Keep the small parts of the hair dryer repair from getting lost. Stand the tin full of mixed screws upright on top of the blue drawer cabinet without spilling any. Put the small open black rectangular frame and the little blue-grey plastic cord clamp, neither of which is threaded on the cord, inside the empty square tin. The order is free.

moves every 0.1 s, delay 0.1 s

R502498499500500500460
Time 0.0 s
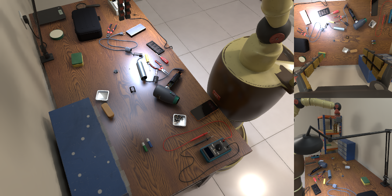C556 R473632449501600500544499410132e577551442

R503504499500500500460
R503513498500500500460
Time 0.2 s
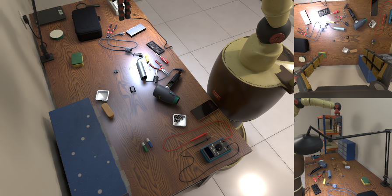C556 R473632449501600500544499410132e577551442

R504525497
R505535496
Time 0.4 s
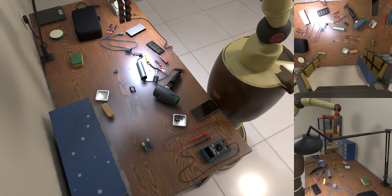C556 R474638448501600500544499410130e577552442

R506546495500501501460
R507552495500502501460
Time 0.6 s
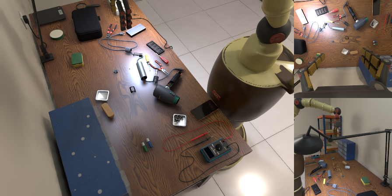C556 R474648448501600500544499410116e576553442

R507555494500503501460
R507556494500503501460
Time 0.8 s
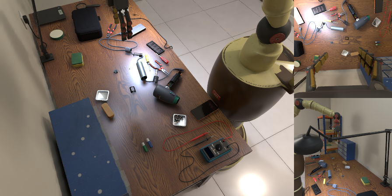C556 R476661446501600500541499409098e574555441

R507557494500504501462
R508557494500504501500
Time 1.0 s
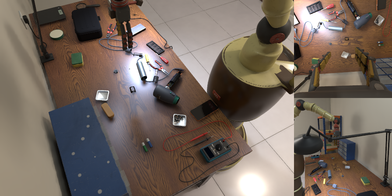C556 R477673445501600500539500408079e571558441

R508556494500504500500
R507556494500503500500
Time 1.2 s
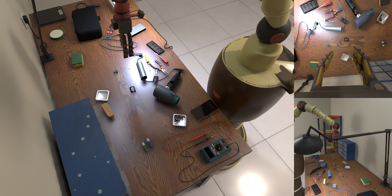C556 R478686444501600500536500407061e567562441

R507556494500503501500
R507557494500503501500
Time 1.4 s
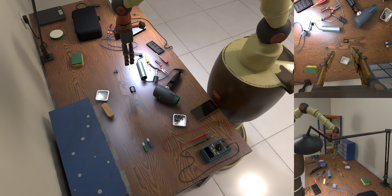C556 R479699443501600500534500406060e563566440

R507556494500503501500
R507557494500503501500
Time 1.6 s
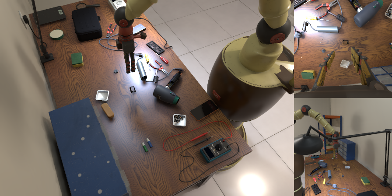C556 R481711442501600500532500405060e559572440

R507554495500502501500
R507551495500501501500
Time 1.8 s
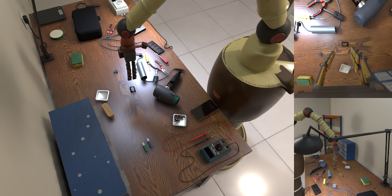C556 R482724441501600500530500405060e554578439

R505544495
R505537496
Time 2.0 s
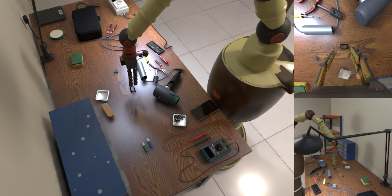C556 R483734440501600500529500404060e550584439

R503525497
R503516498
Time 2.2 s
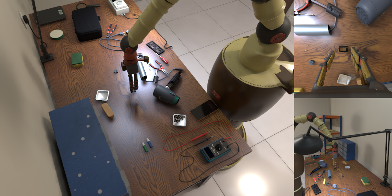C556 R484741439501600500530500404060e548588438

R502507499
R502503500
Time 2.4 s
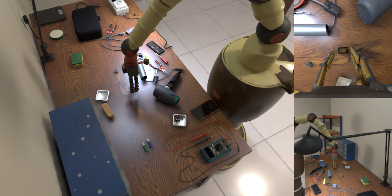C556 R484743439500600500530500404060e547590438

R501500500
hold
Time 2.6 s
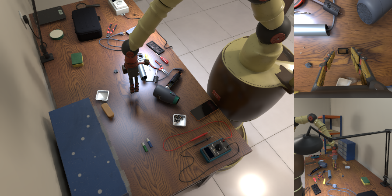C556 R484744439500600500530500404060e547590438

hold
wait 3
R502496499
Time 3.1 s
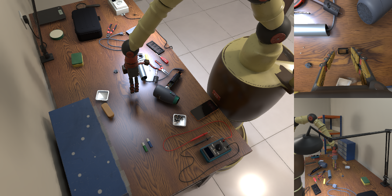C556 R484744439500600500530500404060e547590438

hold
hold
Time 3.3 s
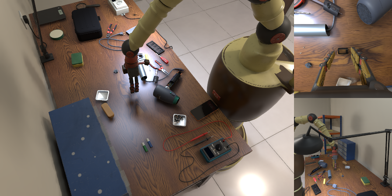C556 R484743439500600500530500404060e547590438

hold
hold
hold
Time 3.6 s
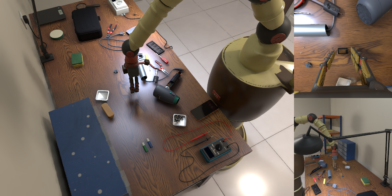C556 R484743439500600500530500404060e547590438

R502500500
R502502499
R501504499
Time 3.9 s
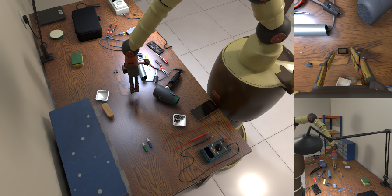C556 R484744439500600500530500404060e547590438

R501504499
R501503500
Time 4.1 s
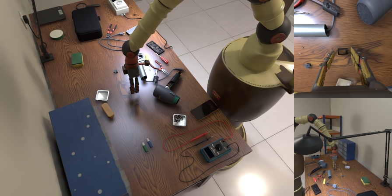C556 R484745439500600500530500404060e546591438

R501503500
R501503500
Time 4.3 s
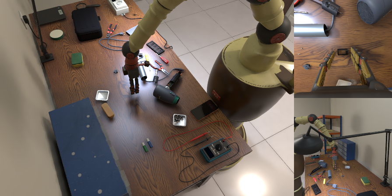C556 R484746439500600500530500404060e546592438

R501504499
R501504499
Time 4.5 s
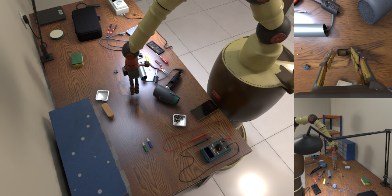C556 R484747439500600500530500404060e545593438

R502504500
R501503500
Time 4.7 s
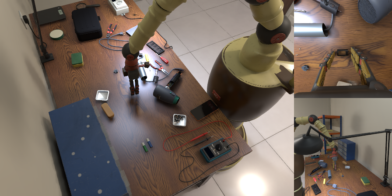C556 R484748438500600500530500404060e545594438

R501503500
R501504500
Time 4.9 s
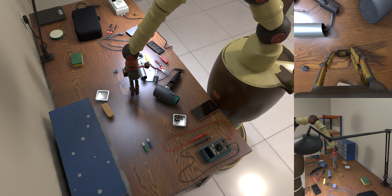C556 R484750439500600500530500404060e545594438

R501498500
hold
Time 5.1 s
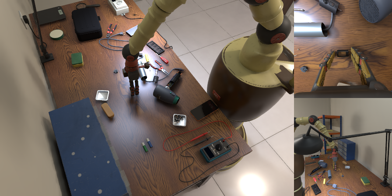C556 R484750439500600500530500405060e544595438

hold
R502498499
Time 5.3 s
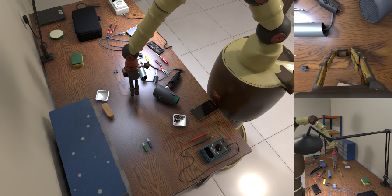C556 R484750439500600500530500404060e545594438

hold
hold
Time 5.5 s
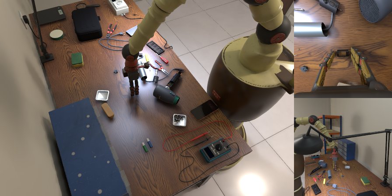C556 R484750439500600500530500404060e545594438

R502497500
R502496500
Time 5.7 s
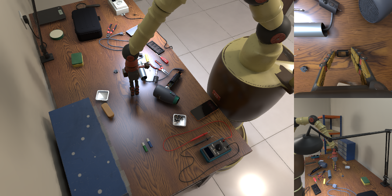C556 R484749439500600500530500404060e545594438

hold
hold
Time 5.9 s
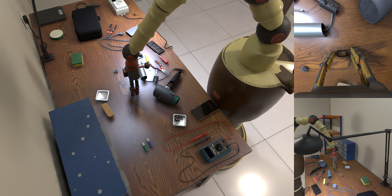C556 R484749439500600500530500404060e545594438

hold
R500498500500500500473
hold
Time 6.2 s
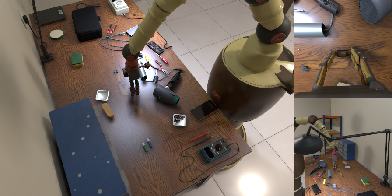C556 R484749439500600500530500404060e545594438

hold
hold
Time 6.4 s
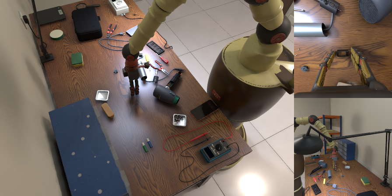C556 R484749439500600500530500404059e545594438

hold
hold
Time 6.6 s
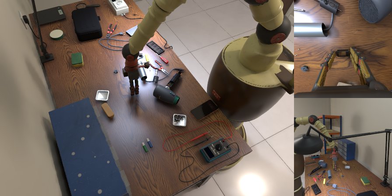C556 R484749439500600500530500404048e545594438

hold
hold
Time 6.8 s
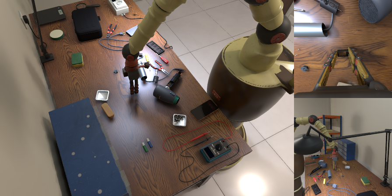C556 R484749439500600500530500404041e545594438

hold
hold
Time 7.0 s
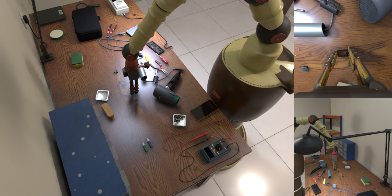C556 R484749439500600500530500404040e545594438

R502498499500500501490
hold
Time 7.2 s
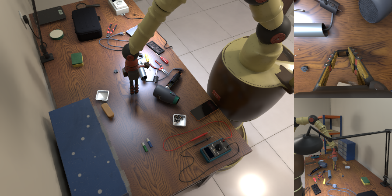C556 R484749439500600500530500404040e545594438

hold
hold
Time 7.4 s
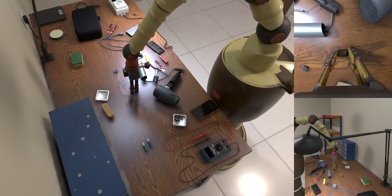C556 R484749438499600500530500404040e545594438

hold
hold
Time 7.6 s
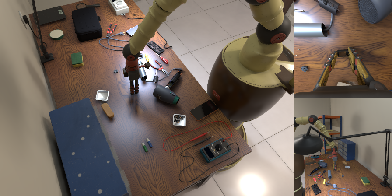C556 R484749438500600500530500404040e545594438

R501498500
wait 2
R501489500
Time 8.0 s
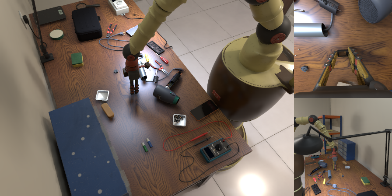C556 R484749439500600500530500404040e545594438

R500478499500501500500
R496465498500504500500
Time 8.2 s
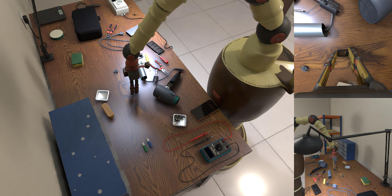C556 R484746439499600500529500404040e547591438

R491458496500507499500
R478455493500510499500
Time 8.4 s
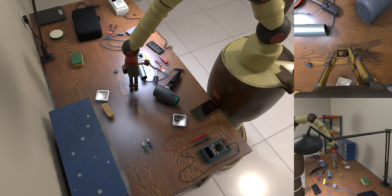C556 R483739438499600500526500403040e549586438

R464460489500513500500
R453475485499515500500
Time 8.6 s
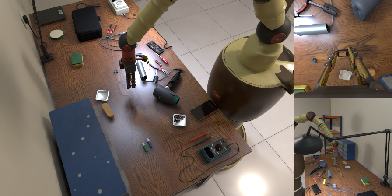C556 R477729437500600500518500402040e549584436

R448490483499515500500
R449504483500513500500
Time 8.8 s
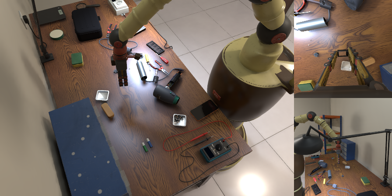C556 R466725433500600500506500400040e544589435

R454513485500510501500
R467520488500506502500
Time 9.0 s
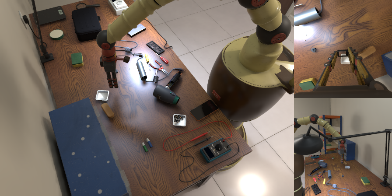C556 R455727430502600500497500400040e538598433

R478521492
R489517496
